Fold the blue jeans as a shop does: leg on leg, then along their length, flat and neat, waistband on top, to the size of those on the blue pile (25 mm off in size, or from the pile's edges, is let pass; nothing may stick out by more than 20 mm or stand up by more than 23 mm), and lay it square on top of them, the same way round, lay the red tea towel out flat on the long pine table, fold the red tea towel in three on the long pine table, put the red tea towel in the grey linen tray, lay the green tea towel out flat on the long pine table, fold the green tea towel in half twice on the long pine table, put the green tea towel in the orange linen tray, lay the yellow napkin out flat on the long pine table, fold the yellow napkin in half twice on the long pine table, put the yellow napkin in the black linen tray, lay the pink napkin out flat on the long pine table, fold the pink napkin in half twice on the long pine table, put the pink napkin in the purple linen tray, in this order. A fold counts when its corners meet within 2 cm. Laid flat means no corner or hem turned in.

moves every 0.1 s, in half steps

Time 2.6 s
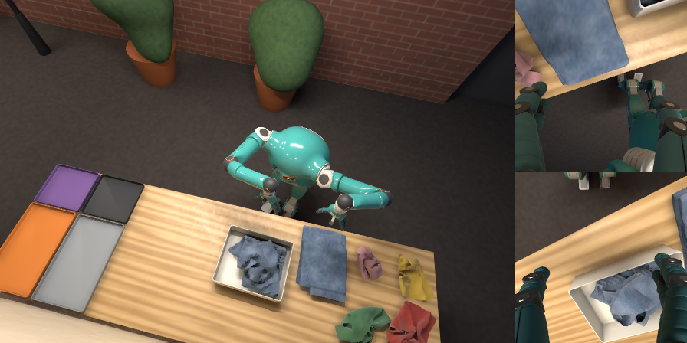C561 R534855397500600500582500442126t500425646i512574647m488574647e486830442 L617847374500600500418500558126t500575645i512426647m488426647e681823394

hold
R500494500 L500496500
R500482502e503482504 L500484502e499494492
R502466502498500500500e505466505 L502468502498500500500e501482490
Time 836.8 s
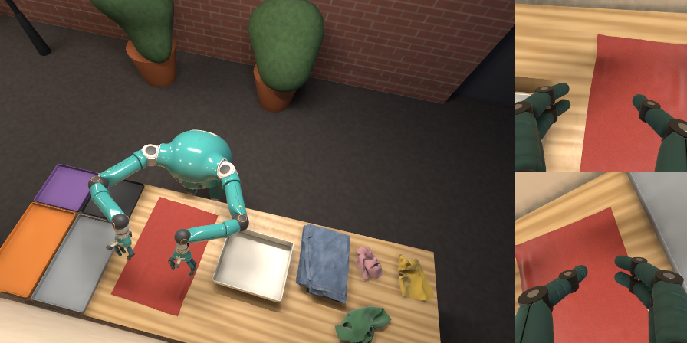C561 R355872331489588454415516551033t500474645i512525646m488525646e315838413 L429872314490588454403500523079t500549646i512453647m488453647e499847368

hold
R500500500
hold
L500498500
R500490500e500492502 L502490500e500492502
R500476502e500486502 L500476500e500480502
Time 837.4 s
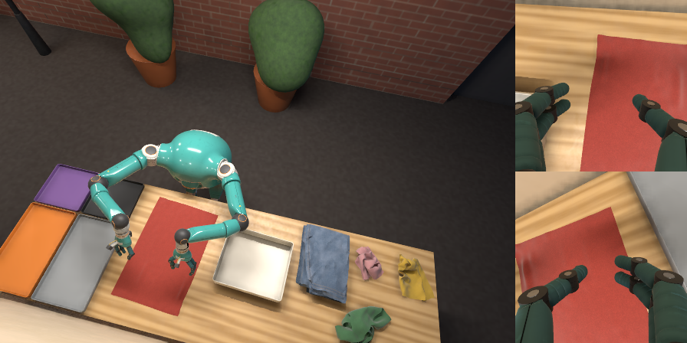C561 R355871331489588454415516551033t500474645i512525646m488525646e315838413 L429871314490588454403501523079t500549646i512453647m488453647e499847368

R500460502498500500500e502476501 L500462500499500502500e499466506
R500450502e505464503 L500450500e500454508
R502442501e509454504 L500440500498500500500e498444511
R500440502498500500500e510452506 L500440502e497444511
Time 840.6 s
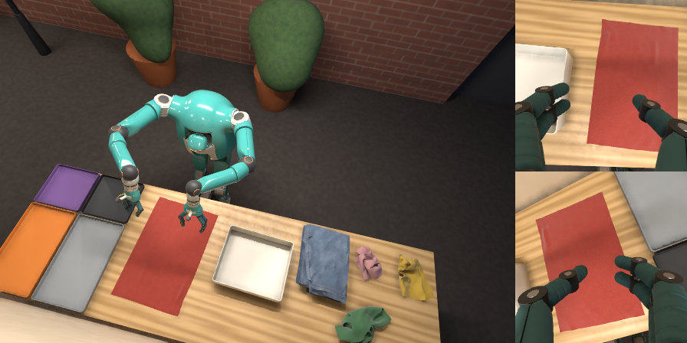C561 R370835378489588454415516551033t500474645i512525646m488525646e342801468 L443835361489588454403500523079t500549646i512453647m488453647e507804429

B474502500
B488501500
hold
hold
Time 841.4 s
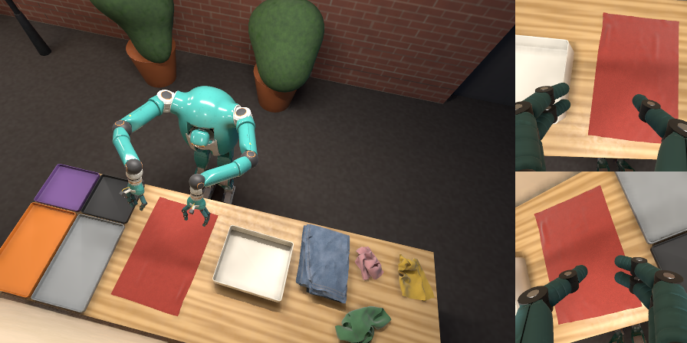C561 R372835384489588454415516551033t500474645i512525646m488525646e344801475 L445835366489588454403500523079t500549646i512453647m488453647e509804436

hold
hold
hold
R501504506500496502500t500498500i500502500m500502500 L501504504500504498500t500498500i500502500m500501500
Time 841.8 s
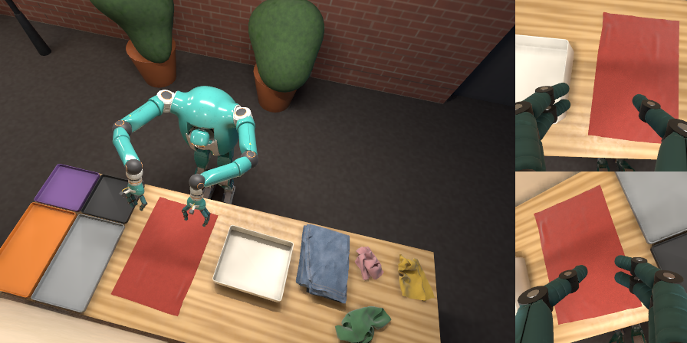C561 R371835383489588454415516551033t500474645i512525646m488525646e344801475 L445836366489588454403500523079t500549646i512453647m488453647e509804436

R500510510503490503500t500490500i500510500m500511500 L503510505501508498500t500489500i500510500m500510500
R499518515505484505500t500489500i500511500 L504518509503512495500t500496500i500502500m500502500
R500520518507478504500 L503522514504516493500t500489499i500508500m500508500
R502528524508472506500i500504500 L507528519504522491500t500496500
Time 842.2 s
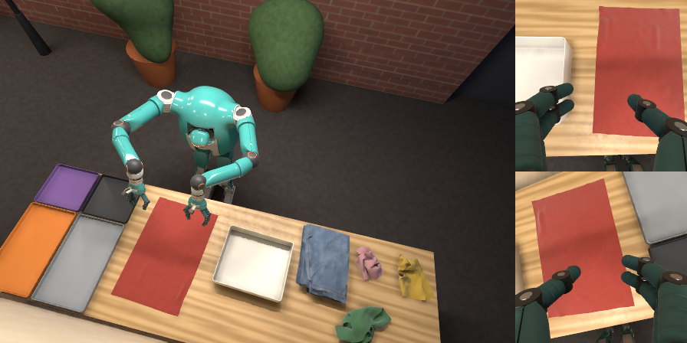C561 R372839387491589456410511541052t500465645i512534646m488534646e342803476 L446839368489590457405503531067t500541646i512458647m488458647e511805436

R501534529508468508500 L510530522506526490500t500496500
R499536531511466510500 L510534522506528490500t500497500
R497534530511466510500 L507534521505528488500t500487498i500509499m500509499
R498536527511468510500 L507536519505528488500t500499500i500502500m500502500
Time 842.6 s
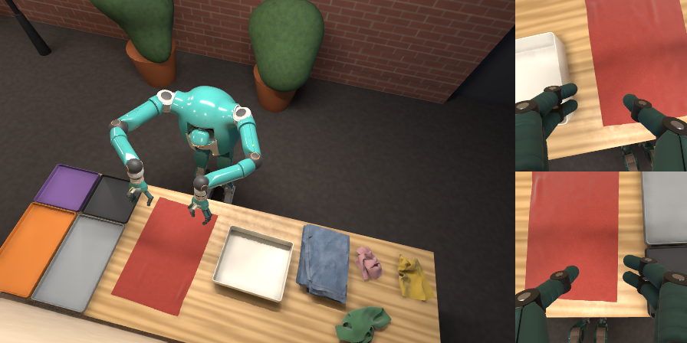C561 R372846393495592461402502518055t500463645i512535646m488535646e337806479 L447846373488592463414509550053t500534645i512464646m488464647e515808436

R498536525511468510500 L509534518506526490500t500503500
R498534525511466510500 L511534518506526490500
R498532525510466508500 L511536518505528488500
R500534525510466508500 L506534517505528488500i500499500
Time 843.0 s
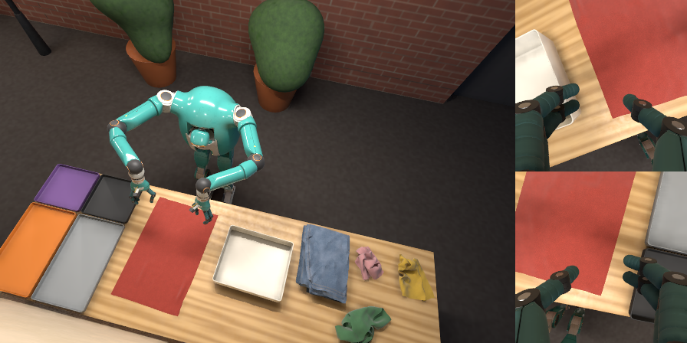C561 R372854399498594467400495493055t500463645i512535646m488535646e333808481 L449854377488594469427513567055t500537645i512465647m488465647e518811436

R500536525511466510500 L506530515505526488500
R500536525511466510500 L506530515506526490500
R502534524511466510500 L506532517506528490500
R504532524511466510500 L508532517505528488500
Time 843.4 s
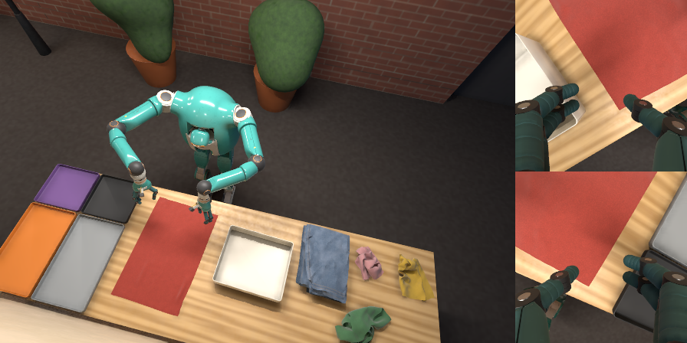C561 R372862404498596473406489467055t500463645i512535646m488535646e332811482 L451861381490596475443515581055t500537645i512465646m488464647e519814436

R504532524511468510500 L508532515505526488500
R503532522510468508500 L506534515506526490500
R503530520508468508500 L504532516506524490500
R503518512505480505500 L502518510504516493500
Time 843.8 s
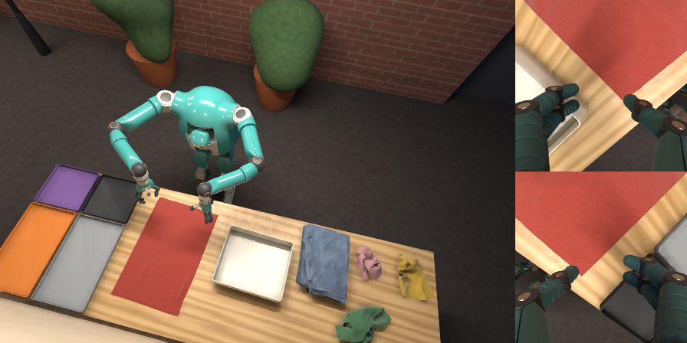C561 R372869409497598480418486444055t500463645i512535646m488535646e331814482 L452868384494598481462515591055t500537645i512465646m488464647e519816436

L501506504501506498500
hold
R500500500500500500500
hold
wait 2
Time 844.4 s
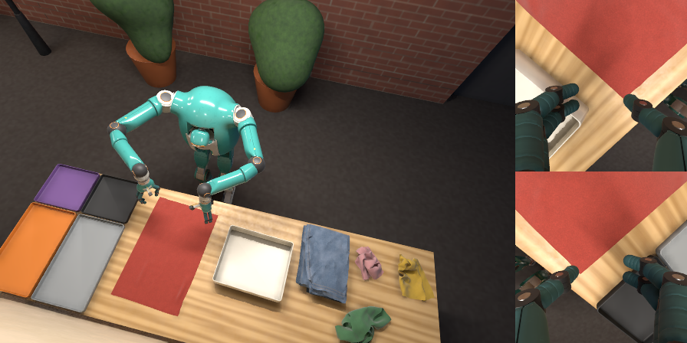C561 R372869410497598481420486442055t500463645i512535646m488535646e331814482 L452869385494598482464515592055t500537645i512465646m488464647e519817436

L500498498
hold
hold
hold
R502512508503486503500 L501514506501512496500
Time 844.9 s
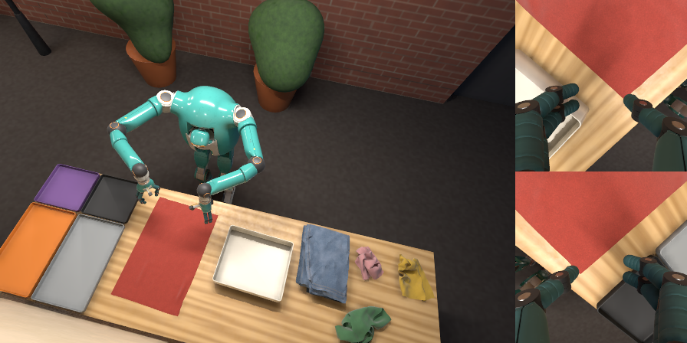C561 R372869410497598481420486442055t500463645i512535646m488535646e331814482 L452869385494598482464515592055t500537645i512465646m488464647e518817436

R503526514506470507500 L503528512504524493500
R504534517508464506500 L504534516504530493500
R506532517507464502500 L505532513503534495500
R504532517504464501500 L503532514503534497500
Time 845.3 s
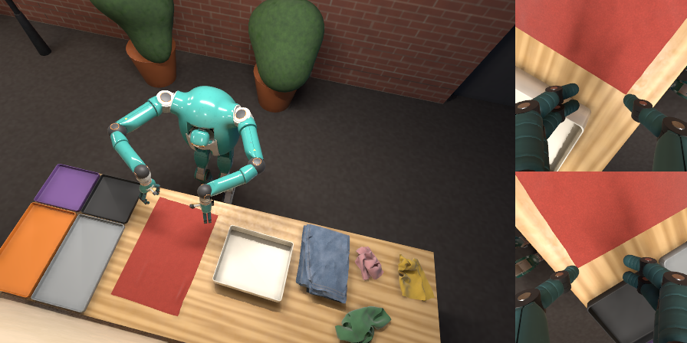C561 R373876413498599485437487423055t500463645i512535646m488535646e331816483 L453875387495599485485514598055t500537645i512465646m488464647e519819436

R502532518505464503500 L501532514503534497500
R502532516505464503500 L502532516503534495500
R505532513504464501500 L504530516503534495500
R503532514504464501500 L506532515505532497500
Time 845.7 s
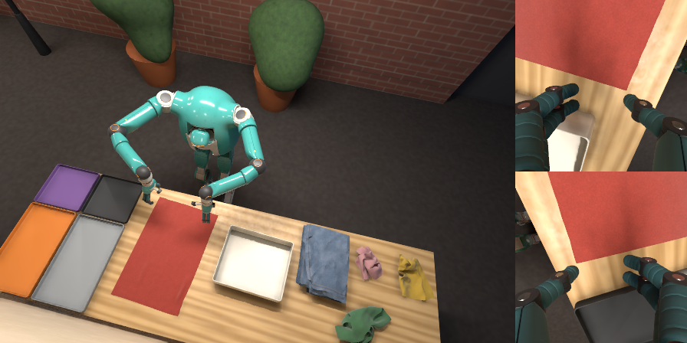C561 R374883417500599488460489409055t500463645i512535646m488535646e329820484 L454882391495599489511512599055t500537645i512465646m488464647e520822436

R503530514505464503500 L505532513505532497500
R503528514505464503500 L505532511503534497500
R504528516507464502500 L503530512503534495500
R504530516507464502500 L502530510503534495500
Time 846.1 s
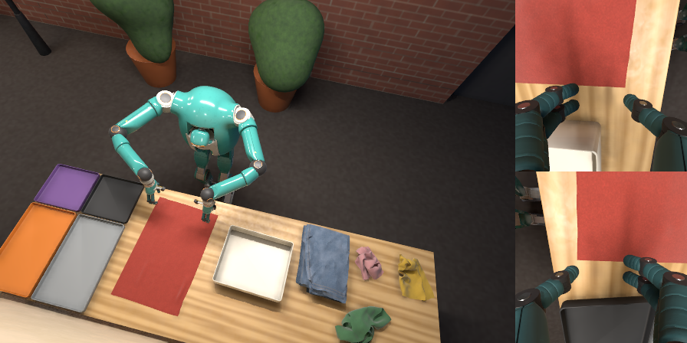C561 R375889420501600492487492401055t500463645i512535646m488535646e329823484 L455889394496600493536508593055t500537645i512465646m488464647e521826437

R503530514504466501500 L502530508503534497500
R503532512504466501500 L504530509503532497500
R503532512504464501500 L503530512503532495500
R503530512505464503500 L500530510503534495500
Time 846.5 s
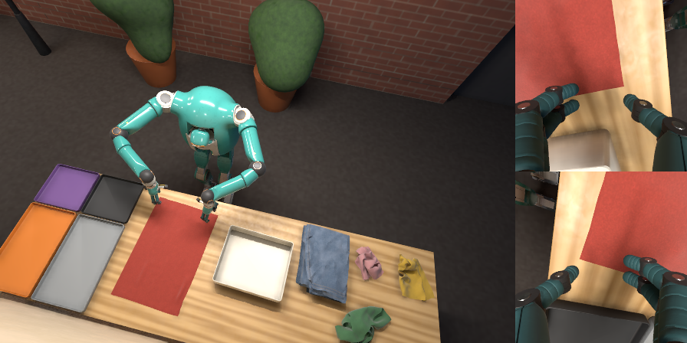C561 R376896423502600496514495401055t500463645i512535646m488535646e329826484 L455896396497600496558505581055t500537645i512465646m488464647e520828437

R501530512505464503500 L500528508505534497500
R500526510504468501500 L501524506503528497500
R499522506502474501500 L503522505503524497500
R499514504502482501500 L501516506501518498500
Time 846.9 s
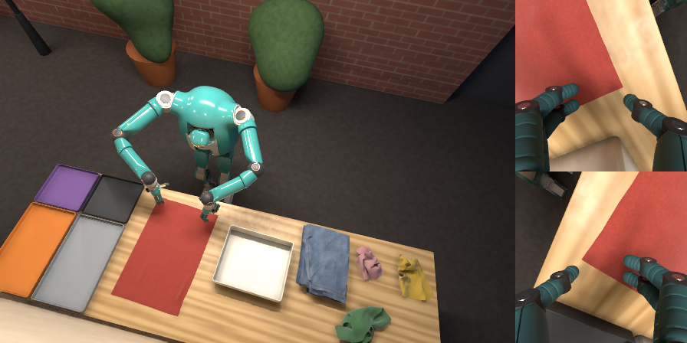C561 R376901425501600499537499407055t500463645i512535646m488535646e330828483 L455901397499600500575501567055t500537645i512465646m488464647e519831437

R500508502502488501500 L499512504501512498500
hold
R500502500500498500500 L500502500500502500500
hold
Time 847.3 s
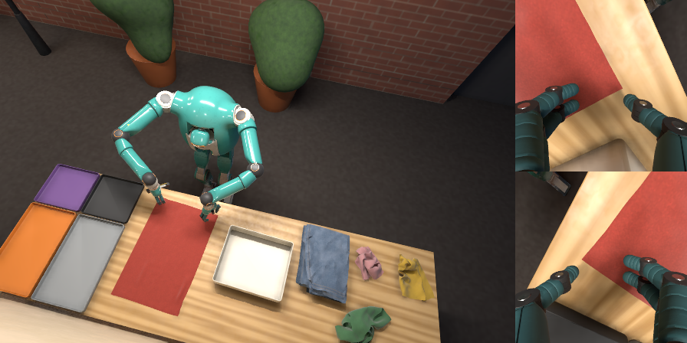C561 R376903425500600500542500409055t500463645i512535646m488535646e331829483 L455903398500600500578500562055t500537645i512465646m488464647e518832436

hold
R500508500 L500506498
R500518498 L500516498
R499530494 L501528496
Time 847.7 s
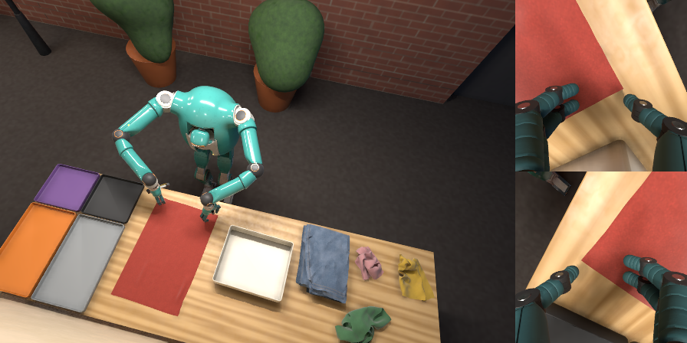C561 R376905425500600500542500409055t500463645i512535646m488535646e331830483 L455904398500600500578500562055t500537645i512465646m488464647e518833437

R496536493 L501534494
R496538493 L501538496
R499536494 L501536498
R499528496 L501530498
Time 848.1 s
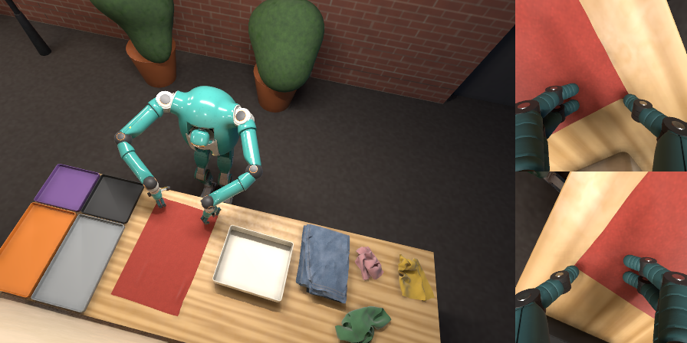C561 R375912424500600500542500409055t500463645i512535646m488535646e333834482 L456912397500600500578500562055t500537645i512465646m488464647e516837437

R500520498 L501520498
R500510498 L502510500
L500504500
hold
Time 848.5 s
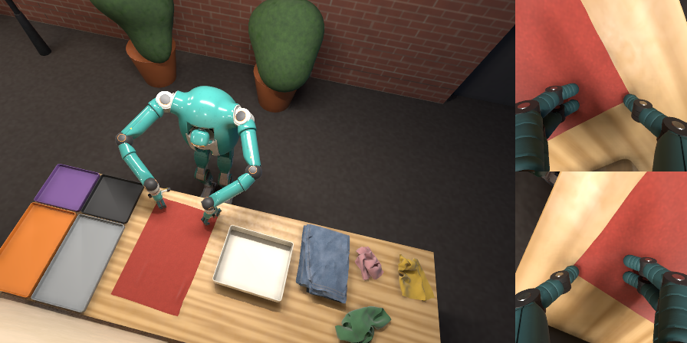C561 R375915423500600500542500409055t500463645i512535646m488535646e333836482 L456915397500600500578500562055t500537645i512465646m488464647e516838437

hold
R500502500
L500502500
R500504500 L500504500
R500506500 L500506500
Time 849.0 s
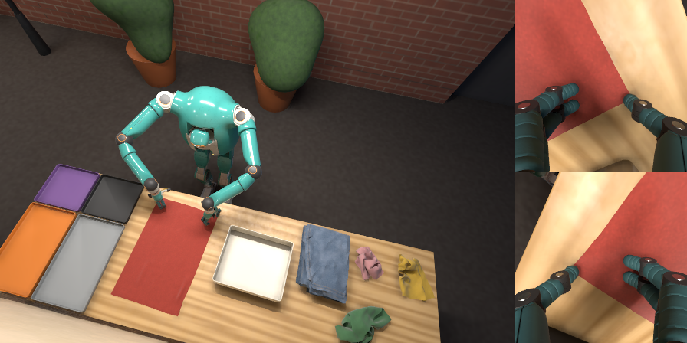C561 R375915423500600500542500409055t500463645i512535646m488535646e333836482 L456915397500600500578500562055t500537645i512465646m488465647e516838437

R500508500 L500508500
hold
Lm500499500
Rm500501501
Ri500501501
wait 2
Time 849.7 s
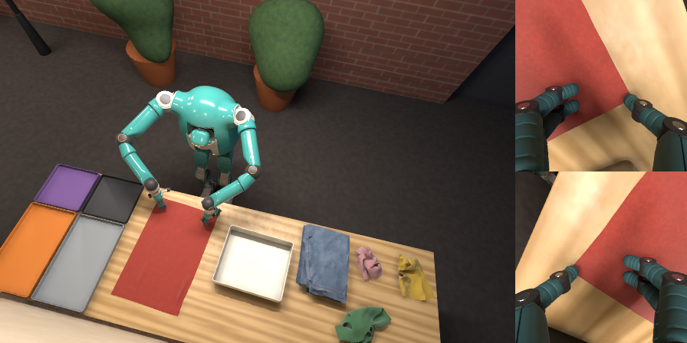C561 R375915423500600499542499409055t500463645i512535647m488535647e333836482 L456915396500600500578500562056t500537645i512465646m488465646e516838437

R502506500t500505500i500495500m500495500 L500506500t500495500i500505500m500504500
R503506495 L497504497m500505500
R502504493i500495500m500495500 L495504495
R502504493t500505500i500495500m500495500 L493504496t500495500i500505500m500505500
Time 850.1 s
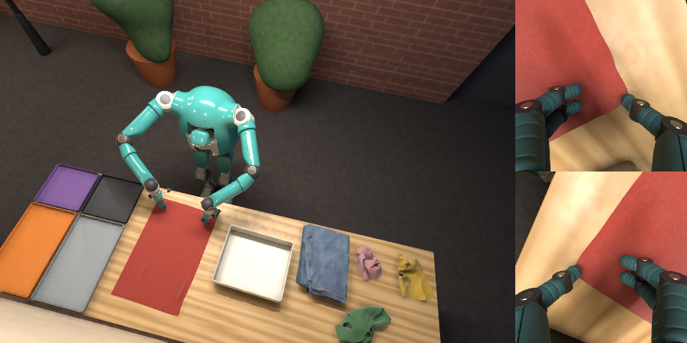C561 R376915422500600500542500409047t500466645i512531646m488531646e334836481 L455915396500600500578500562048t500534645i512469646m488469646e515838437

R502504493t500505500i500495500m500495500 L493504496i500504500m500504500
R504504493t500505500i500495500m500495500 L493504496t500495500i500504500m500504500
R504504493t500505500i500495500m500495500 L493504496t500495500i500504500m500504500
R504504493t500505500i500495500m500495500 L493504496i500504500m500504500
